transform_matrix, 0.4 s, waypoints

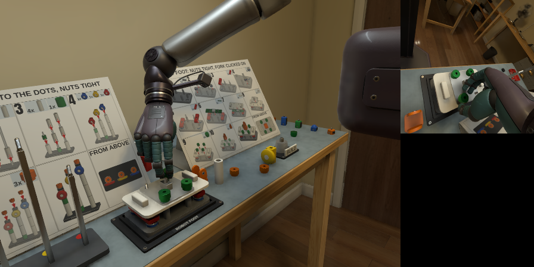R 494 101 83, 2 -1 -100, -71 71 -2, 29, tips 15 25 124, 24 69 125, 6 69 125, -10 40 66, -21 39 60. Base. Camera 54 396 329, 71 -63 -31, -68 -73 -6
matrix: -0.706 -0.708 0.017 0.494 -0.708 0.706 -0.006 0.101 -0.008 -0.016 -1.000 0.083; gripper: 0.029; thumb: 0.015 0.025 0.124; index: 0.024 0.069 0.125; middle: 0.006 0.069 0.125; ring: -0.010 0.040 0.066; little: -0.021 0.039 0.060
base: 0.000 0.000 0.000

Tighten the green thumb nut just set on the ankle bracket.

matrix: -0.034 -0.999 0.000 0.494 -0.999 0.034 -0.008 0.102 0.008 0.000 -1.000 0.078
base: 0.000 0.000 0.001
